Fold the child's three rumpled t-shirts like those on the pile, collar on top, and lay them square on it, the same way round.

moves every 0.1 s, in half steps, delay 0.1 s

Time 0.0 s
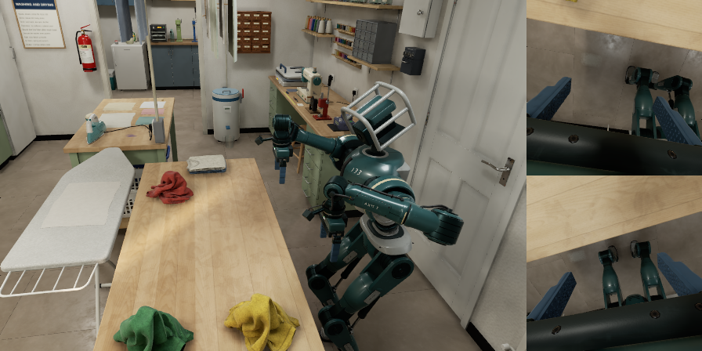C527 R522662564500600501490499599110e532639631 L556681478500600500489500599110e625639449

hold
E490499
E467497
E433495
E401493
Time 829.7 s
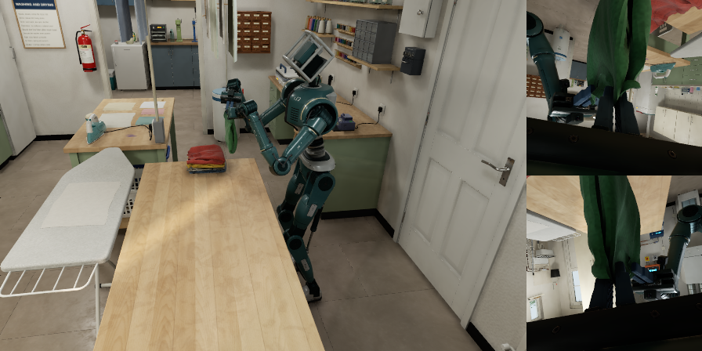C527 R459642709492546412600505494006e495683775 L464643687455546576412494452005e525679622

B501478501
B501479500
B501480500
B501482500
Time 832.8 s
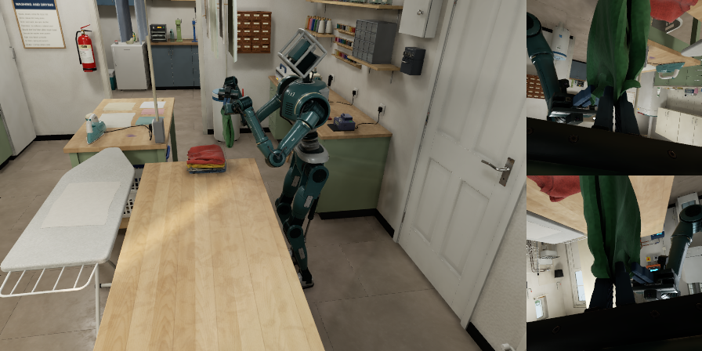C527 R453645731492547412600504493006e490685799 L458645710455547576412494452005e520680646

R492538501499508492500 L488540500503498492500
R492538499498508488500 L492536499506494491500
R488532498499510484500 L490530496508490485500
R484522497499512482500 L485522495509488483500
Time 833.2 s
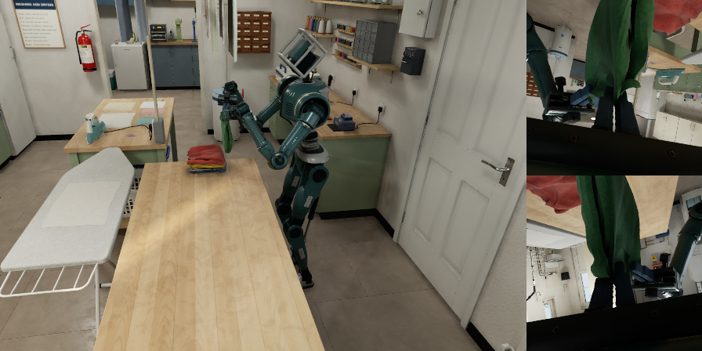C527 R452653731490546412599499488006e495690800 L456653710457546577413500451005e524684648

R476516496499512480500 L476516496507488483500
R470512497499510480500 L470512495507488483500
R464510496499512482500 L466508495507488483500
R462510494499512484500 L462508494509488483500
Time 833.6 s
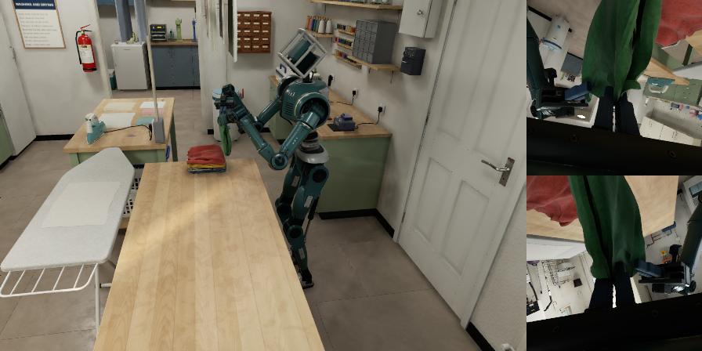C527 R447656730490547412597485480006e495690799 L451657709456547577418514445005e523685649

R462508494497512483500 L461510494509490483500
R462508494497512481500 L461512494507490483500
R462512494499512482500 L462514494507488483500
R462514494499512482500 L467516493509486483500e489500518
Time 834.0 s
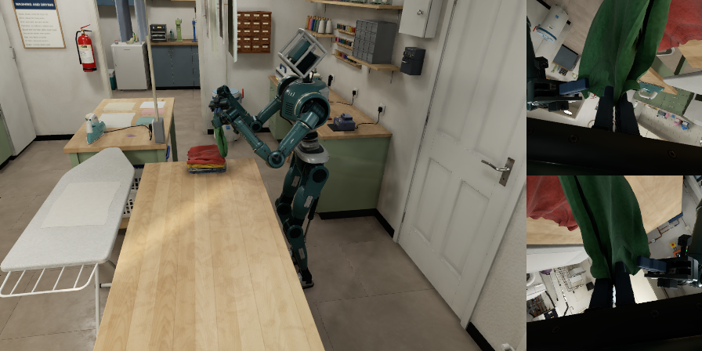C527 R439659729489547413592472473006e493688796 L443659708457548576425527440005e520683651

R464516494499512482500 L469516493509486483500e485510540
R464518496497512481500 L467518493507488483500e483514558
R466520499497512481500 L466520495507488483500e480510560
R466522497499512482500 L466522495508488485500e484506552
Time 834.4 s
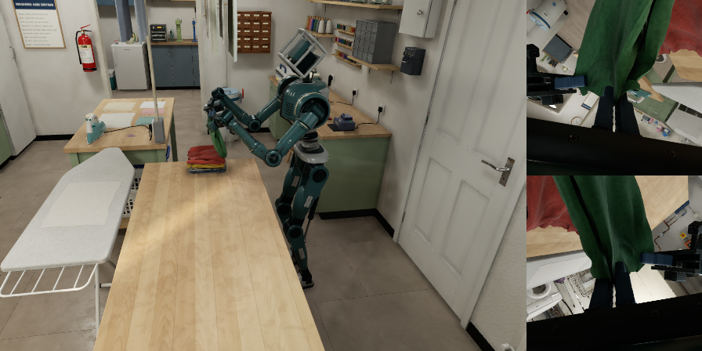C527 R431662727488548413585459466006e491686794 L436663706456548576434540436005e516685659

R469522493499512484500 L469522493508488485500e486504546
R471522493499512484500 L471524491506488485500e485500542
R470524497499512484500e497494481 L469524493506488485500e486496536
R470524497499512484500e498494473 L469524493506488485500e487492530
